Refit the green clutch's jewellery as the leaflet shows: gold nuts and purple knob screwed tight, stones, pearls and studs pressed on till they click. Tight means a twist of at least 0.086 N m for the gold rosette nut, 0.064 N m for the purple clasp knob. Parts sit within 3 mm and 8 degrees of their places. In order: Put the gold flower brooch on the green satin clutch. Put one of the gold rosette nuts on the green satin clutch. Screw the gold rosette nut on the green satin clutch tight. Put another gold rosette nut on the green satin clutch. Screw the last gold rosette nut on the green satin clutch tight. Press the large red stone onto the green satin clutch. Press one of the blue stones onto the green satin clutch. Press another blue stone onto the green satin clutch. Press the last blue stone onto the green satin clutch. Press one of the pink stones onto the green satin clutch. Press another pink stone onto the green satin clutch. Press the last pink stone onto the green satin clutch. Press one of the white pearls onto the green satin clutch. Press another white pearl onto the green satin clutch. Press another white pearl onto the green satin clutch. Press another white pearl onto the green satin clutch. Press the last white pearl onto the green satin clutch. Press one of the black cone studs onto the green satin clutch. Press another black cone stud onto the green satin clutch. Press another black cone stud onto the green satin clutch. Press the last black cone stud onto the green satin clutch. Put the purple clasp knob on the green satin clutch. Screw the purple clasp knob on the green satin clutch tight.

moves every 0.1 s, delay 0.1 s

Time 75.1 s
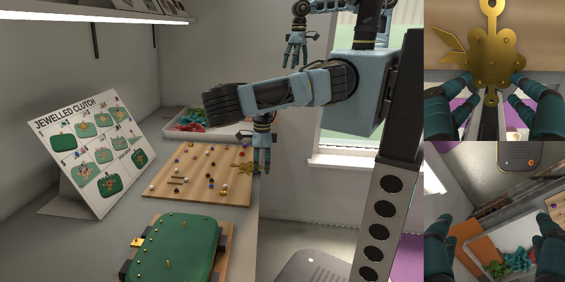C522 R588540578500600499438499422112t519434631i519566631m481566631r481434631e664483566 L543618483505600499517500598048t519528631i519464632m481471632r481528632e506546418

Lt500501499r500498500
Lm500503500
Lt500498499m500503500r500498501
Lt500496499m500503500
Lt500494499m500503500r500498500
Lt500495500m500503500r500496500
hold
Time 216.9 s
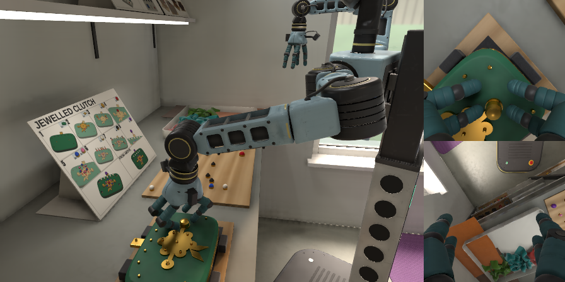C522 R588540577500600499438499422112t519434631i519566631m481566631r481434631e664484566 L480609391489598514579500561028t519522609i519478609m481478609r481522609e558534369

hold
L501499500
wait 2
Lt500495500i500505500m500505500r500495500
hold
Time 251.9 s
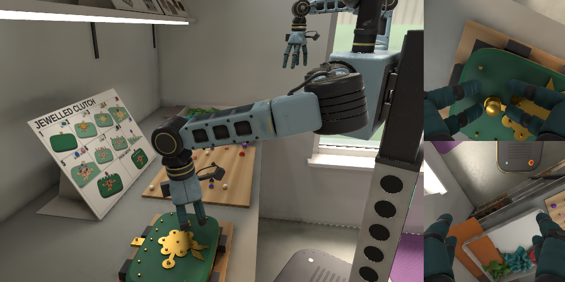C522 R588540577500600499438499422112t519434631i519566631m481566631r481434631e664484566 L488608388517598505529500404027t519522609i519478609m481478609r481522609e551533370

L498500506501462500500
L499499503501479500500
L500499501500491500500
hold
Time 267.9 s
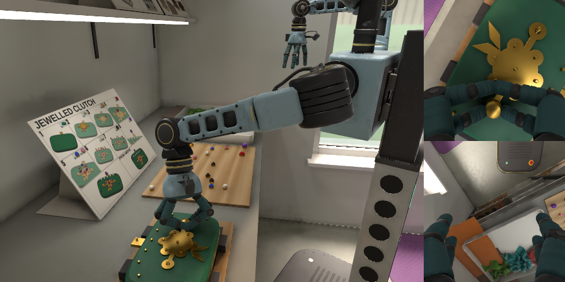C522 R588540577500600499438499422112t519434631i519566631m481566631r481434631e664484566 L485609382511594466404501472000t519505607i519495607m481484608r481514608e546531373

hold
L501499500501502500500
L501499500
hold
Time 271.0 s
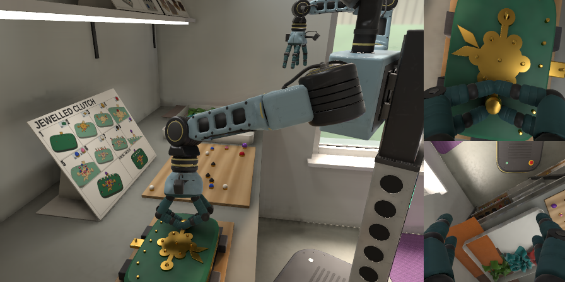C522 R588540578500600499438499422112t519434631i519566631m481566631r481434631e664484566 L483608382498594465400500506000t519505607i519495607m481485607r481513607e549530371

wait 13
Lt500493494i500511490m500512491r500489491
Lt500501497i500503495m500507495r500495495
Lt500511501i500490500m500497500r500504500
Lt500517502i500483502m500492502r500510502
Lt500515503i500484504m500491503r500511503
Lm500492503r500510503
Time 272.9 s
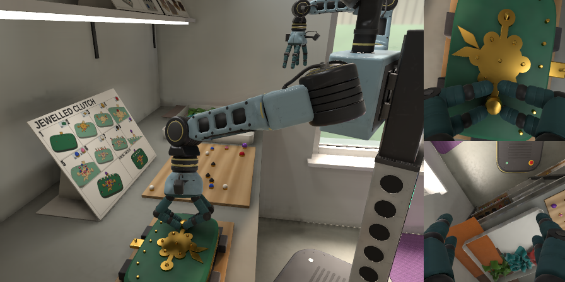C522 R588540578500600499438499422112t519434631i519566631m481566631r481434631e664484566 L483608382498594465400500506010t519514608i519488607m481483607r481516607e549529371

Li500495501m500497501r500504501
hold
Lr500499500
hold
L501498500
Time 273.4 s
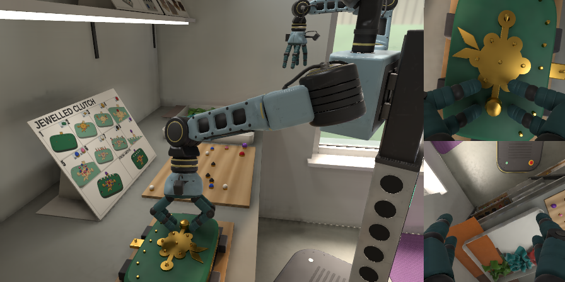C522 R588540577500600499438499422112t519434631i519566631m481566631r481434631e664484566 L483608382498594465400500506029t519523609i519477609m481476609r481524609e549530371

L501494500
L501488500
L501482500
L501479500
L501480500
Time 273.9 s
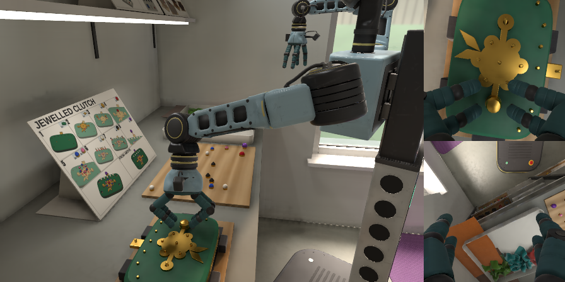C522 R588540577500600499438499422112t519434631i519566631m481566631r481434631e664484566 L483606382498594465400500506029t519523609i519477609m481476609r481523609e550529371

L501484500e504502498
L501490500
hold
hold
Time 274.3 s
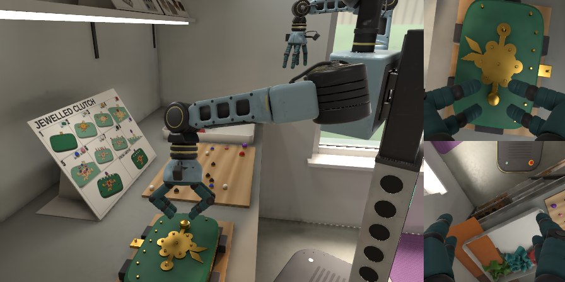C522 R588540577500600499438499422112t519434631i519566631m481566631r481434631e664484566 L483600382498594465400500506029t519523609i519477609m481477609r481523609e552529371

hold
L501499507t500498500i500502500m500502500r500498500
L500500515t500498499i500503499m500503499r500497499
L500501528501499500500t500499500i500501500m500501500r500499500
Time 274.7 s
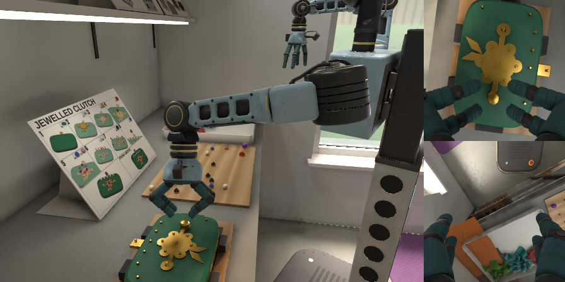C522 R588540577500600499438499422112t519434631i519566631m481566631r481434631e664484566 L483600382498594465400500506028t519522609i519478609m481477609r481523609e552529371

L499502538501497500500i500501500m500501500r500499500
L498502551502493500500
L497503560504490500500
L497503567505488500500
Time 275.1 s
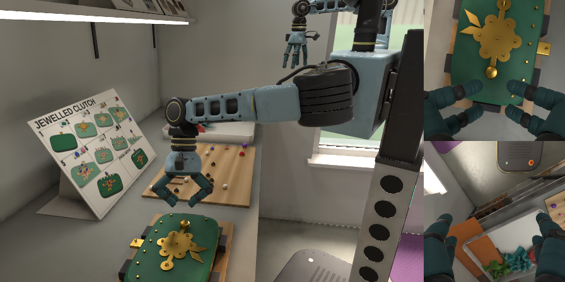C522 R588540577500600499438499422112t519434631i519566631m481566631r481434631e664484566 L482601395500594466400500501026t519522609i519479609m481479609r481521609e546531372

L497503569505487500500
L497502570505486500500
L498502569505486500500
L498501568505486501500
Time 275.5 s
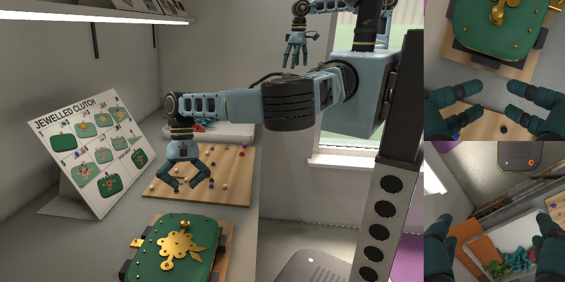C522 R588540577500600500438499422112t519434631i519566631m481566631r481434631e664484566 L481602418504596471401500486026t519522609i519479609m481479609r481521609e533535379

L498502567505486501500
L496502568506486502500
L496503568506486502500
L496503569505486502500
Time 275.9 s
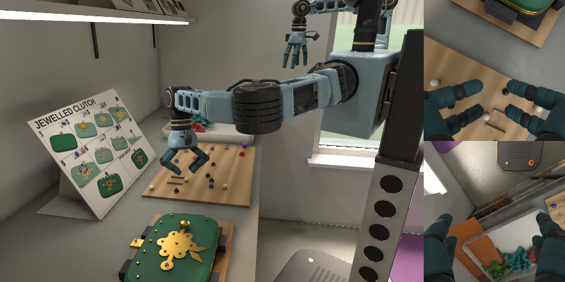C522 R588540577500600500438499422112t519434631i519566631m481566631r481434631e664484566 L479603440507597477404500471026t519522609i519479609m481479609r481521609e521540389

L497502568505486502500
L498502568505487502500e474510544
L499503568505487502500
L498502567505487503500
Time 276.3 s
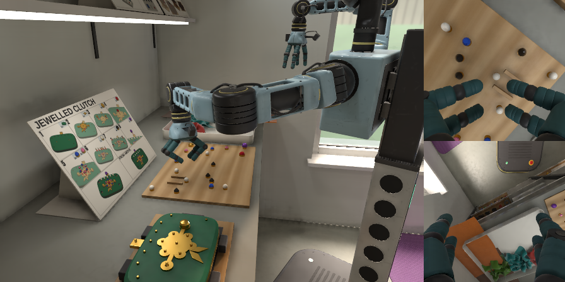C522 R588540578500600499438499422112t519434631i519566631m481566631r481434631e664484566 L478604462509598483410501456026t519522609i519479609m481479609r481521609e511544402

L497502567505486503500
L497502568505486504500
L497503568505486504500
L496503568505486504500
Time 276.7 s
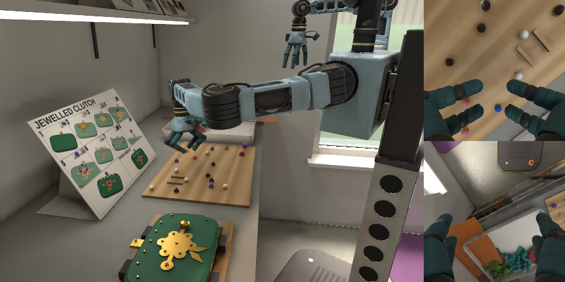C522 R588540578500600500438499422112t519434631i519566631m481566631r481434631e664484566 L477605484508599489418501443026t519522609i519479609m481479609r481521609e505547418

L496504566505486504500
L495504565504486504500
L495505566504487504500
L496507566504487505500
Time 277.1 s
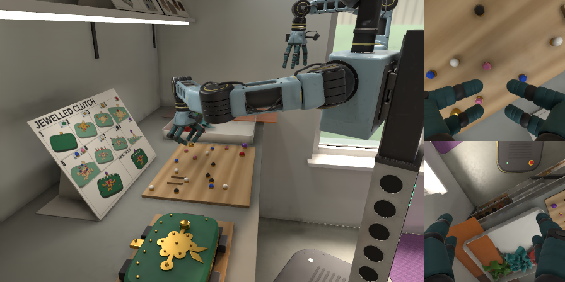C522 R588540578500600500438499422112t519434631i519566631m481566631r481434631e664484566 L475606506506600494428501431026t519522609i519479609m481479609r481521609e503549437

L496509564504487505500
L497512557504488505500
L497514547503490504500
L497516534
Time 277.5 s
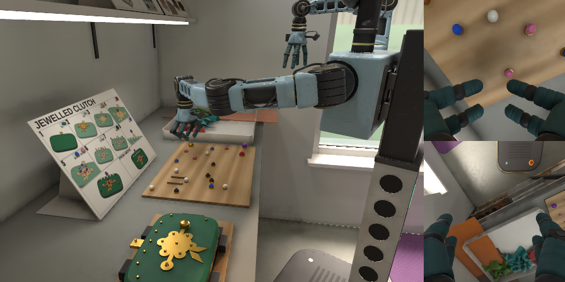C522 R588540578500600499438499422112t519434631i519566631m481566631r481434631e665484566 L474610527503600498439501421026t519522609i519479609m481479609r481521609e507550457

L498516523502497503500
L499512512
hold
hold
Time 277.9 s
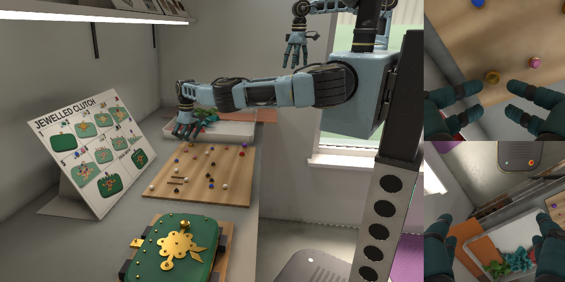C522 R589540578500600499438499422112t519434631i519566631m481566631r481434631e665484566 L473614535501600500442500419026t519522609i519479609m481479609r481521609e512551469

hold
hold
L500499498500500500500
L500500498
L500501499500499500500
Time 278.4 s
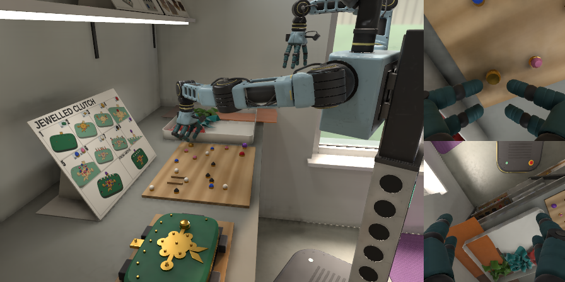C522 R589540578500600499438499422112t519434631i519566631m481566631r481434631e665484566 L473615535501600500442500419026t519522609i519479609m481479609r481521609e512551469

L499504500500497500500
L499507500500495500500
L499509500500494500500
L499510500500495500500
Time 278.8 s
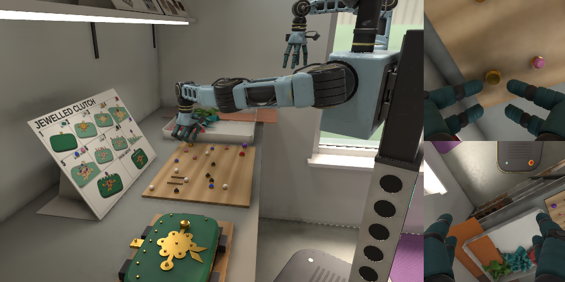C522 R589540578500600499438499422112t519434631i519566631m481566631r481434631e665484566 L472616535501600500445500417026t519522609i519479609m481479609r481521609e513552471

L500510500
L500508500
L500506499
hold
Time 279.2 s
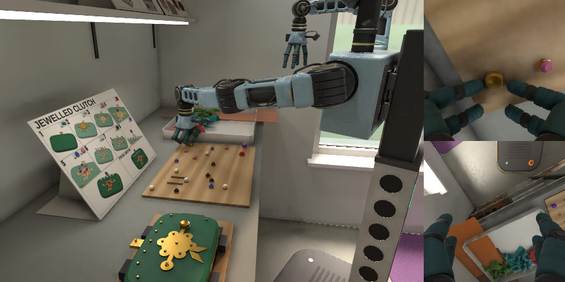C522 R589540578500600499438499422112t519434631i519566631m481566631r481434631e665484566 L472620536501600500448500415026t519522609i519479609m481479609r481521609e515553473

hold
L501500499
hold
hold
hold
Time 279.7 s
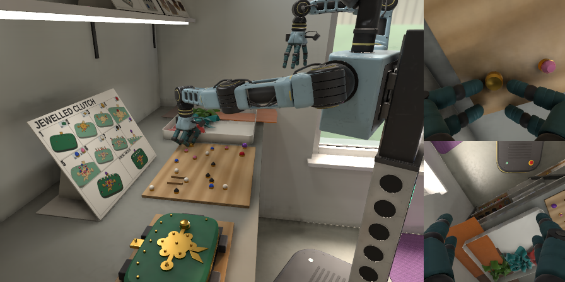C522 R589540578500600499438499422112t519434631i519566631m481566631r481434631e665484566 L472620536501600500448500415026t519522609i519479609m481479609r481521609e515553474

L502499498
L503498497
hold
L502497498
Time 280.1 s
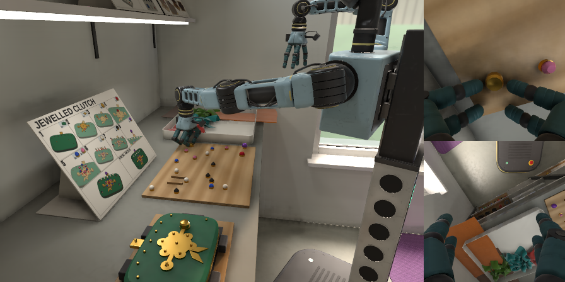C522 R589540578500600499438499422112t519434631i519566631m481566631r481434631e665484566 L472620536501600500448500415026t519522609i519479609m481479609r481521609e515553473

L502498498
hold
hold
hold
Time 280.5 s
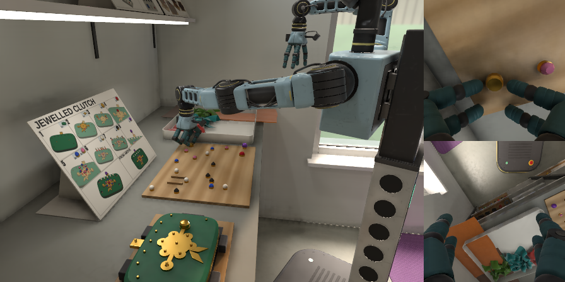C522 R589540578500600499438499422112t519434631i519566631m481566631r481434631e665484566 L472620535501600500448500415026t519522609i519479609m481479609r481521609e514553472

hold
hold
L500499498
L500499497
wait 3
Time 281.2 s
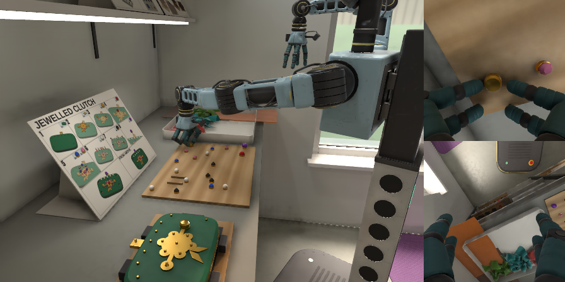C522 R589540578500600499438499422112t519434631i519566631m481566631r481434631e665484566 L472620535501600500448500415026t519522609i519479609m481479609r481521609e514553472

hold
L502500499t500495500i500505500m500505500r500495500
L502500500
Lt500495500i500505500m500505500r500495500
Lt500495500i500505500m500505500r500495500
Lt500495500i500505500m500505500r500495500
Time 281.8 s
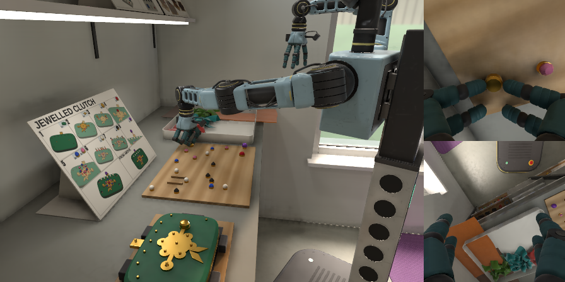C522 R589540578500600499438499422112t519434631i519566631m481566631r481434631e665484566 L472620535501600500448500415017t519517609i519484609m481483609r481517609e514553472

Lt500499500i500500501m500505500r500495500
Lt500501500i500499500m500505500r500495500
Lm500505500r500495500
Lm500505500r500495500
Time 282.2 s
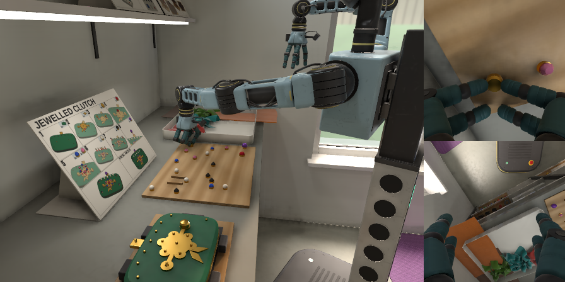C522 R589540578500600499438499422112t519434631i519566631m481566631r481434631e665484566 L472620535501600500448500415014t519515610i519485610m481489609r481511609e514553472

Lm500505500r500495500
Lt500499499i500501499m500500499r500500499
Lt500497498i500504498m500501498r500499498
Li500505497m500502497r500498497
Lt500497499m500503498r500497498
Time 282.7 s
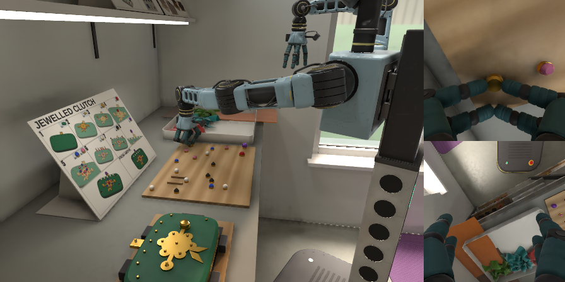C522 R589540578500600499438499422112t519434631i519566631m481566631r481434631e665484566 L472620535501600500448500415012t519514608i519486609m481493608r481507608e514553472

L501498499
L501497499i500503499
L501496499
L501495499
L501495499t500498499
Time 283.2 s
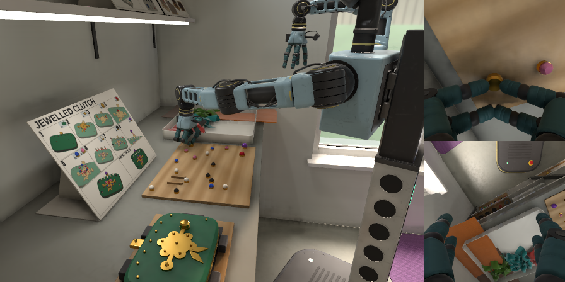C522 R589540578500600499438499422112t519434631i519566631m481566631r481434631e665484566 L472619535501600500448500415011t519514609i519487608m481493608r481506608e514553472

hold
hold
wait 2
L501495497
L502490495
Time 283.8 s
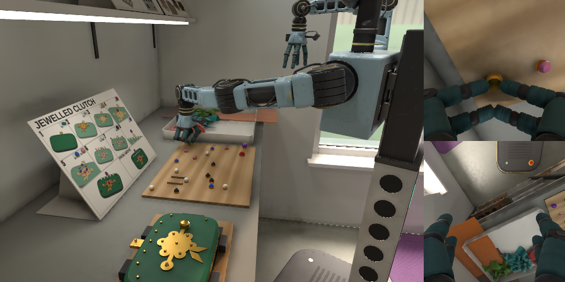C522 R589540578500600499438499422112t519434631i519566631m481566631r481434631e665484566 L472618535501600500448500415011t519513609i519486609m481493608r481506608e514553472

L502483490
L502479483500499500500
L501477472500496500500
L500477461500491500500
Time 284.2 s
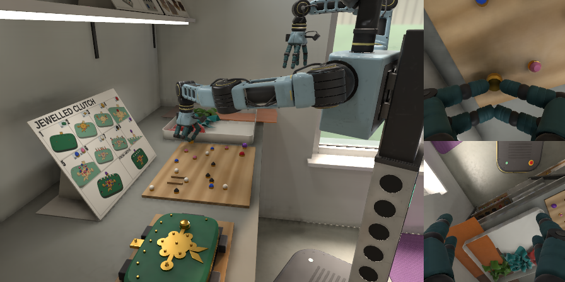C522 R589540578500600499438499422112t519434631i519566631m481566631r481434631e665484566 L473614533500600500448500415011t519513609i519486609m481493608r481506608e511551467

L499478448500486499500
L499479439500482499500t500498499i500503499m500503499r500497499
L499481433500480499500t500497502i500503502m500502502r500498502
L500483431500479499500t500496502i500503502
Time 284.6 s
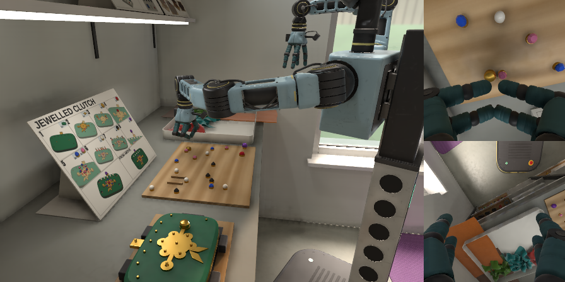C522 R589540578500600499438499422112t519434631i519566631m481566631r481434631e665484566 L472607519500600501459500409006t519511608i519489607m481494608r481506608e504550449

L500486431499479499500t500496502i500503502
L500488431499479499500t500495500i500504501
L500489430499479499500t500499499i500502499m500504498r500496498
L501491429499479499500t500497497i500504496m500507495r500493495
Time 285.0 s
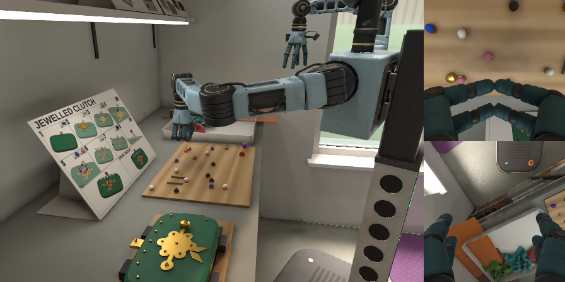C522 R588540578500600499438499422112t519434631i519566631m481566631r481434631e665484566 L472602497500600501481501402000t519507610i519493609m481493611r481506611e504548427

L502492427499479499500i500504496
L502493426499479499500
L502493426500479499500m500506496r500494496
L501493428500478499500i500503498
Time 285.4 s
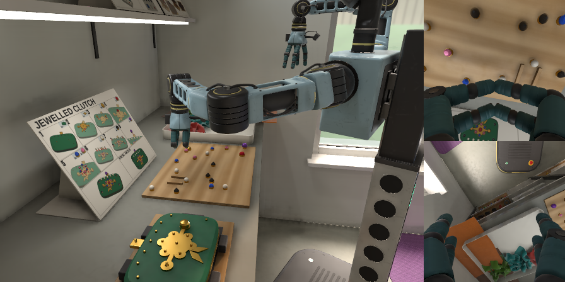C522 R588540578500600499438499422112t519434631i519566631m481566631r481434631e664484566 L472599474500600501504501400000t519506608i519494608m481494610r481506610e509545407

L502494428500478499500
L502496428499479499500
L502497429499479499500
L502497430499479499500
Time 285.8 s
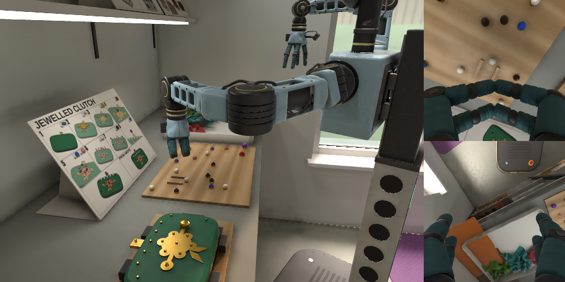C522 R588540577500600499438499422112t519434631i519566631m481566631r481434631e664484566 L473598451500600501528501404000t519506608i519494608m481494610r481506610e520540390

L503497431499479500500
L504497431499479500500
L504497431500479500500e536488477
L504497431500479500500e535490480
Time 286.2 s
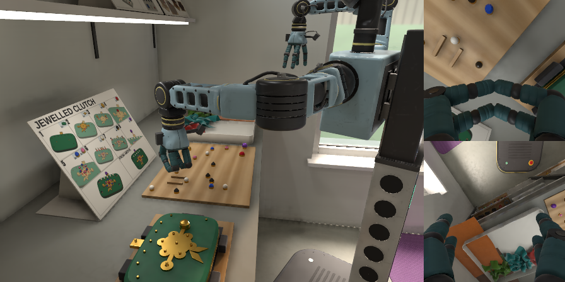C522 R588540577500600499438499422112t519434631i519566631m481566631r481434631e664484566 L473597429500600501549501413000t519506608i519494608m481494610r481506610e532534380

L504498430500479500500e532492484
L504500429499479499500e529492487
L503501429499479500500e525493490
L503500430499479500500e522494492
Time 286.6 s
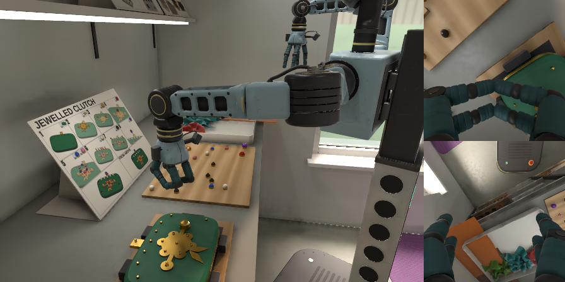C522 R588540577500600499438499422112t519434631i519566631m481566631r481434631e664484566 L474597406500600501568501427000t519506608i519494608m481494610r481506610e543531374

L504501431499479500500e518495494
L505502432499480500500e515497495
L505504432499480500500e511498497
L504505433499480500500e506500498
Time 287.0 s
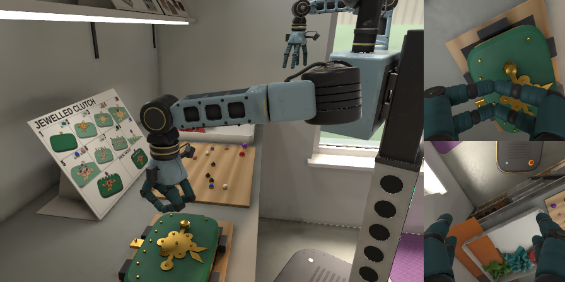C522 R588540577500600499438499422112t519434631i519566631m481566631r481434631e664484566 L475597383500600501584500445000t519506608i519494608m481494610r481506610e550530371

L504506437499481500500e501502499
L503506444499484500500e498505500
L503509454499490501500e496504501
L502511464499495501500e494504502
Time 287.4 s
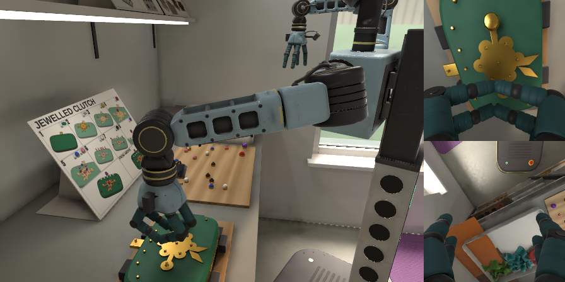C522 R588540577500600499438499422112t519434631i519566631m481566631r481434631e664483566 L476599362500600501593500464000t519506608i519494608m481494610r481506610e550530371

L502512476e494504501
L502512485
L501509492
hold
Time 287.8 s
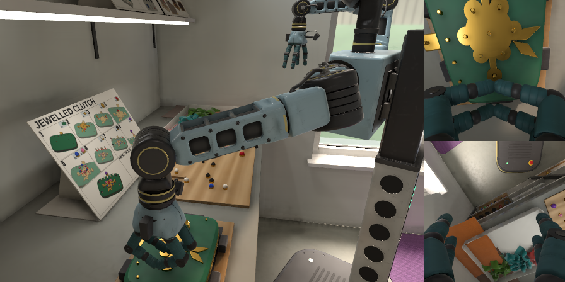C522 R588540577500600499438499422112t519434631i519566631m481566631r481434631e664484566 L476603353500600501595500468000t519506608i519494608m481494610r481506610e549532371

hold
hold
hold
hold
hold
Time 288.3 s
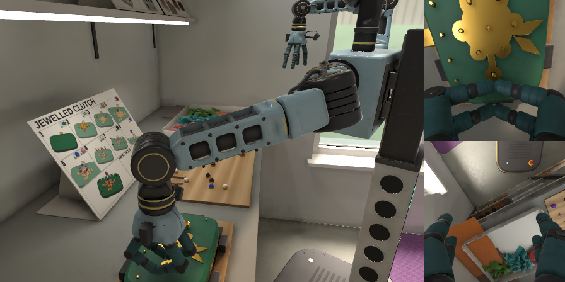C522 R588540577500600499438499422112t519434631i519566631m481566631r481434631e664483566 L476605352500600501595500468000t519506608i519494608m481494610r481506610e548532371

L501499502
hold
L501499502
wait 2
L502495505t500498499
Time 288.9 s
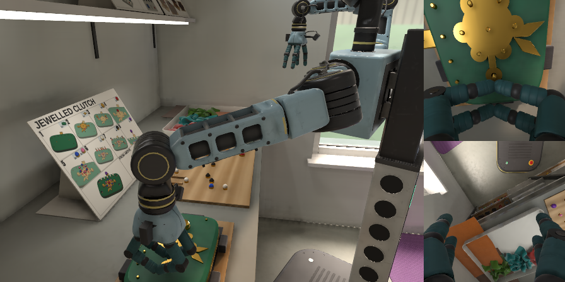C522 R588540577500600499438499422112t519434631i519566631m481566631r481434631e664483566 L476605352500600501595500468000t519506608i519494608m481494610r481506610e548532371

L502491510t500502500i500499500m500500498r500500498
L502489520t500510501i500490501m500491499r500509499
L501490529500502500500t500514500i500485501m500485499r500515499
L500492542500509500500t500513501i500486501m500486500r500514500
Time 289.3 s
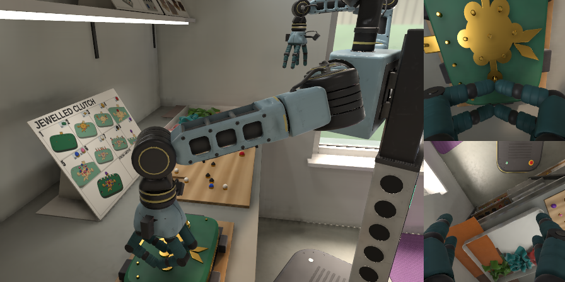C522 R588540577500600499438499422112t519434631i519566631m481566631r481434631e664483566 L476603355500600500595500468001t519509609i519492608m481492609r481508609e550531371

L499494551500516500500t500508500
L498496558501522500500t500503500i500496500e499499501
L497497560501524500500e494503502
L497499560501525500500e490505503
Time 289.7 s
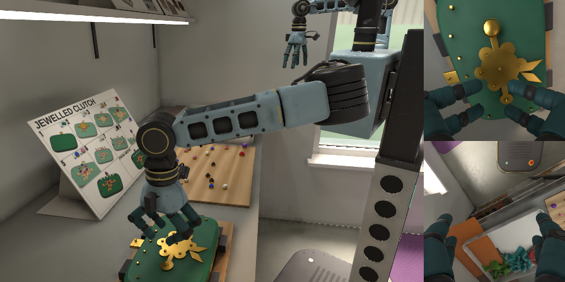C522 R588540577500600499438499422112t519434631i519566631m481566631r481434631e664483566 L476601370500600500590500455027t519522609i519478609m481479610r481521610e551529371

L497500560501525499500e487505504
L497502561501525500500
L497502562501525500500
L496502562501525500500
